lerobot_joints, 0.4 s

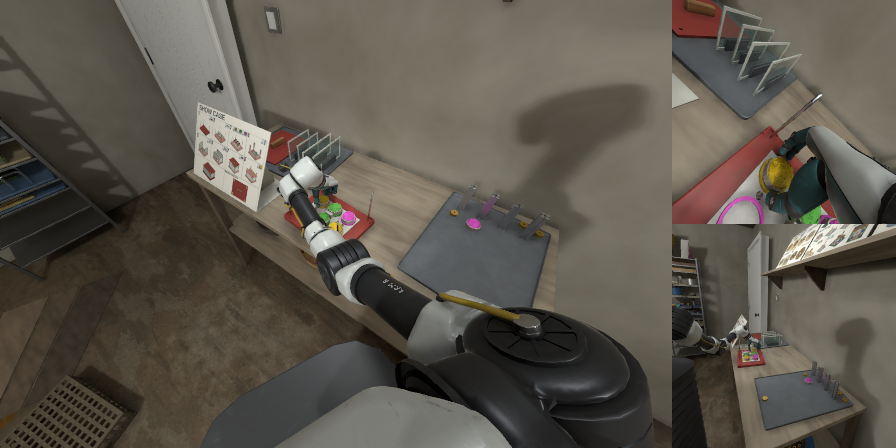R joints 49 -3 47 -33 -73 58, 661 -282 54, 0 -1 -100, 61 -79 0, 54, tips 15 13 125, 23 81 126, 7 82 126, -10 42 60, -22 40 54. Torso joints 359. Base. Camera 78 -38 637, 58 -30 -76, -45 -89 1
{"j1.pos": 48.7, "j2.pos": -3.0, "j3.pos": 47.3, "j4.pos": -33.3, "j5.pos": -73.2, "j6.pos": 58.0, "grip.pos": 56, "thumb_x.pos": 15.4, "thumb_y.pos": 12.8, "thumb_z.pos": 124.8, "index_x.pos": 23.5, "index_y.pos": 81.2, "index_z.pos": 125.8, "middle_x.pos": 6.9, "middle_y.pos": 81.9, "middle_z.pos": 126.0, "ring_x.pos": -9.6, "ring_y.pos": 41.7, "ring_z.pos": 60.0, "little_x.pos": -21.6, "little_y.pos": 40.4, "little_z.pos": 54.2, "t1.pos": 358.7, "forward.pos": 0.0, "left.pos": 0.0, "turn_left.pos": 0.0}

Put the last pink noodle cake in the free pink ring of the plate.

{"j1.pos": 48.8, "j2.pos": -3.0, "j3.pos": 49.4, "j4.pos": -33.0, "j5.pos": -75.1, "j6.pos": 56.8, "grip.pos": 58, "thumb_x.pos": 15.4, "thumb_y.pos": 11.9, "thumb_z.pos": 124.8, "index_x.pos": 23.5, "index_y.pos": 82.7, "index_z.pos": 125.8, "middle_x.pos": 6.8, "middle_y.pos": 82.6, "middle_z.pos": 126.0, "ring_x.pos": -9.8, "ring_y.pos": 41.9, "ring_z.pos": 63.7, "little_x.pos": -21.2, "little_y.pos": 39.3, "little_z.pos": 58.9, "t1.pos": 358.7, "forward.pos": 0.0, "left.pos": 0.0, "turn_left.pos": 0.0}
